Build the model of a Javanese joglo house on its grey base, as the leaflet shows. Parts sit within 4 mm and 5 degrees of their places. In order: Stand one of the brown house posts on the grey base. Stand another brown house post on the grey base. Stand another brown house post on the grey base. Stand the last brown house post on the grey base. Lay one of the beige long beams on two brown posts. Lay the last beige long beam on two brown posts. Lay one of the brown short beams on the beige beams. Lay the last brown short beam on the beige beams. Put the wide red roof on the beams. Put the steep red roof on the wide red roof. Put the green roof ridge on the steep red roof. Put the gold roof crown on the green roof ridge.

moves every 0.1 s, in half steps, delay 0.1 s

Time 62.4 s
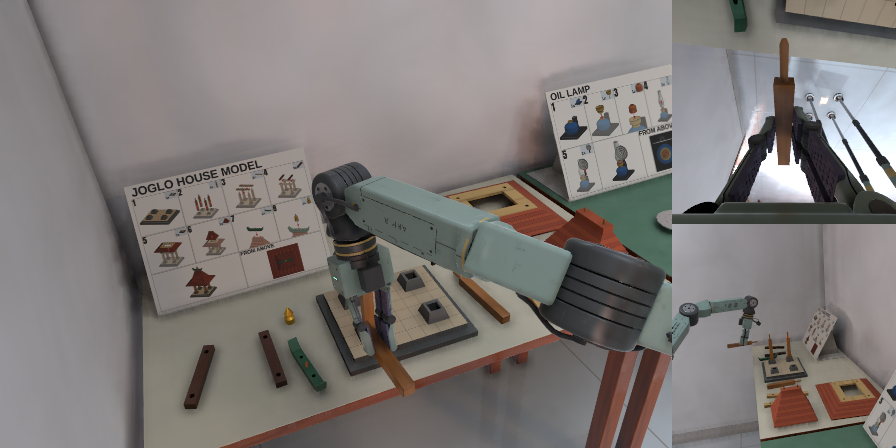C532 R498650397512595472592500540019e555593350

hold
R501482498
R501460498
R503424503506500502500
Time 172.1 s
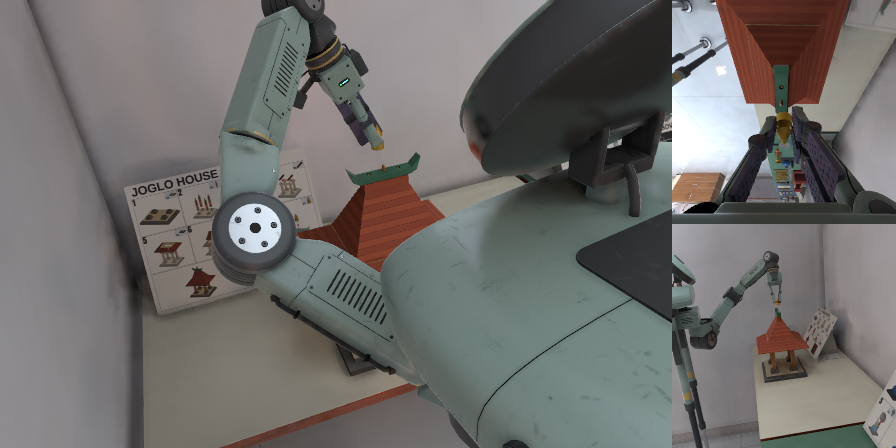C532 R505590456540591513470500595019e464586376

R498520499
hold
hold
hold
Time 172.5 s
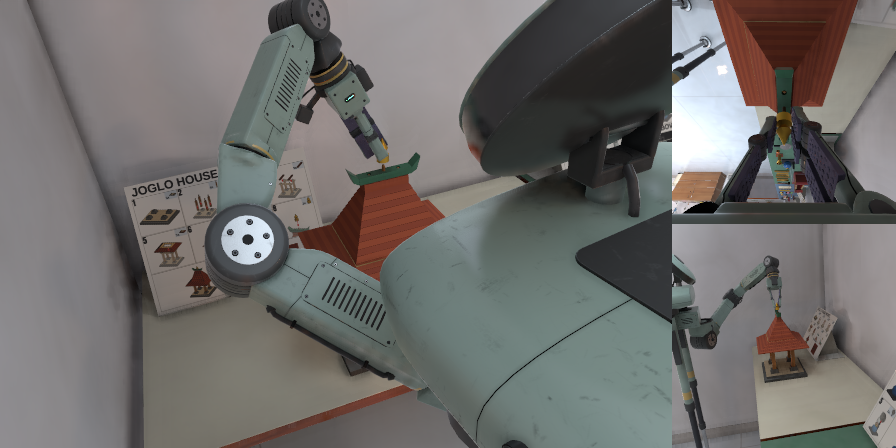C532 R506595456541591512471501596019e462588375

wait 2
R500504500
R503506499
R503508499
R502508501503500499500
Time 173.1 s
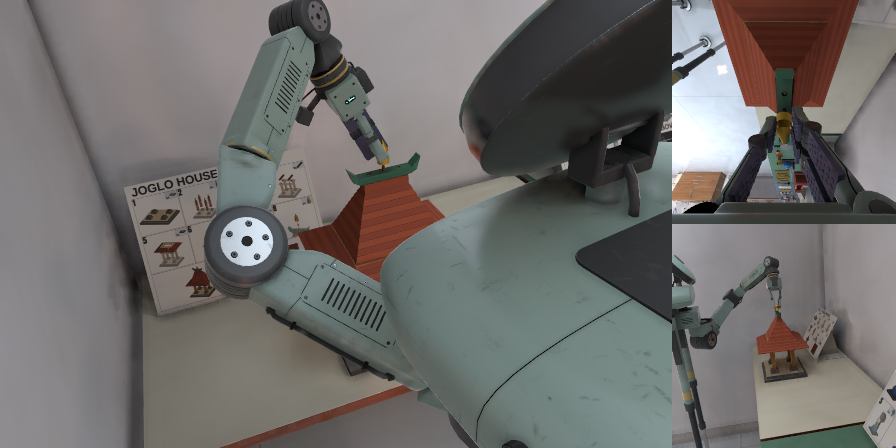C532 R506596456541591512471501596019e462589375

R500512500
R499514497
R498512499
R500512500
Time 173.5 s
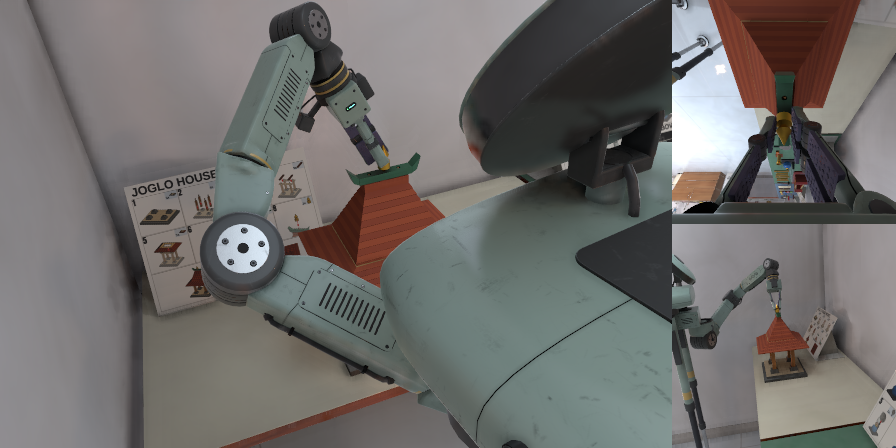C532 R506598456541590513470500596019e460590373

R500510500
R500506500
R500502500
hold
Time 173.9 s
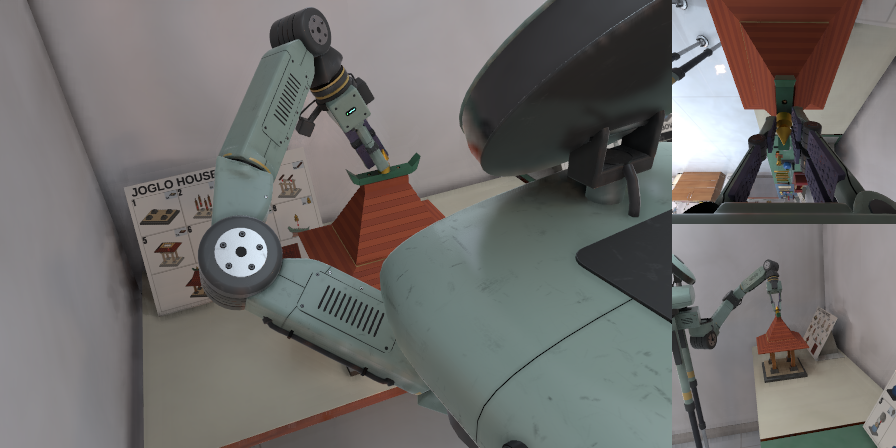C532 R506600456541590513471500596019e460591373

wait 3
R500502500499500502523
hold
R500500500500500500500
R500500500
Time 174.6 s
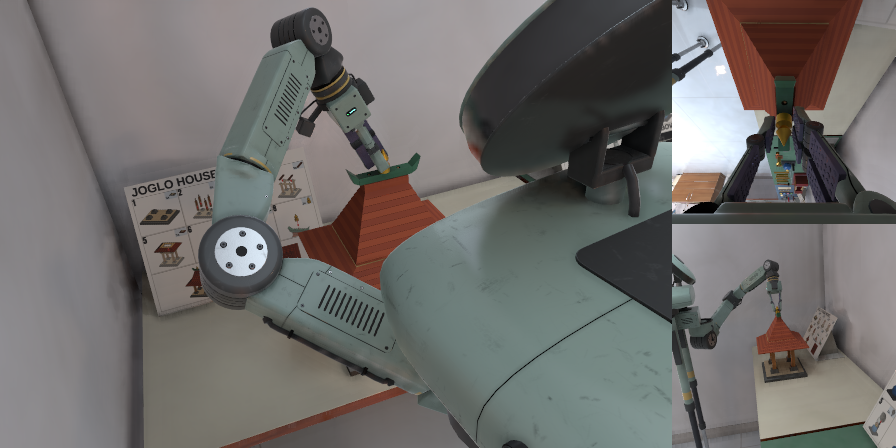C532 R506600456541591513471500596026e460591373

hold
hold
R498492499
R494480498
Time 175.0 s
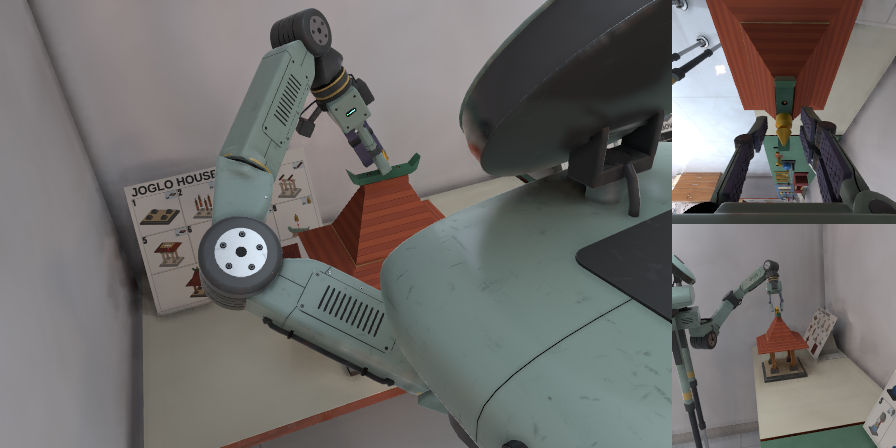C532 R506600456541590513470500596042e460591373

R493458486
R490434466
R501438435500500500533e506480466
R520468404e492496436
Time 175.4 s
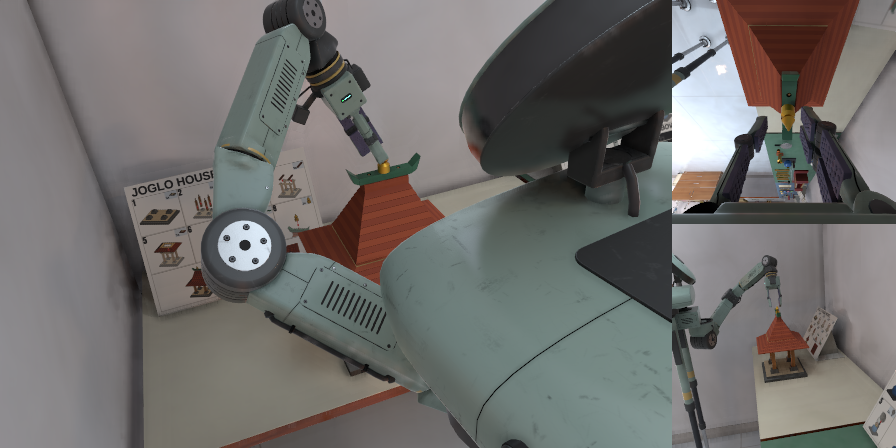C532 R504591452541590513471500596042e462587372

R534492386e484508418
R537502385e485512416
R530504408e490514435
R520502441
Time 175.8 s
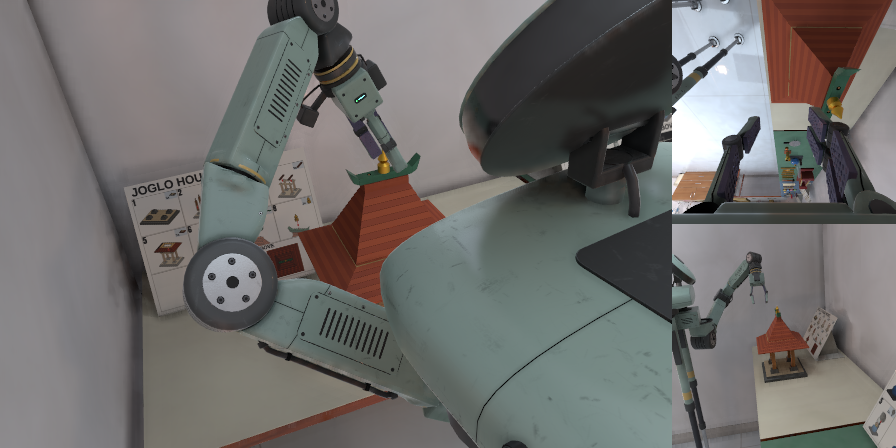C532 R510587430540590514470499595065e459588356

R511502468
hold
R501500498498500499500
hold
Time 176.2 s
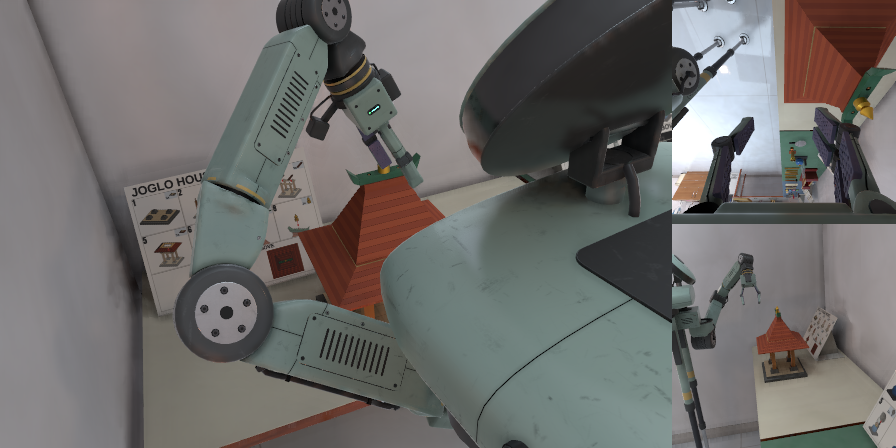C532 R513587422541590513470499595075e459589350

hold
hold
hold
hold
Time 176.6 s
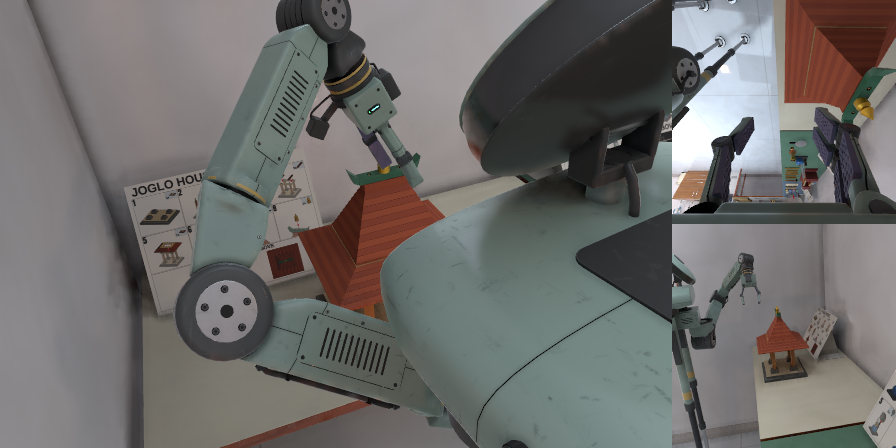C532 R513587422541590513470500595075e459589350

hold
hold
hold
hold
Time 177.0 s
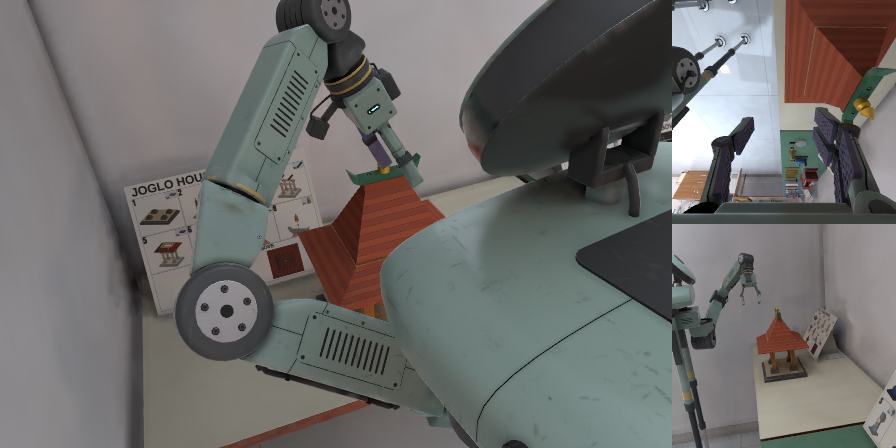C532 R513587422541590513470500595075e459589350

done
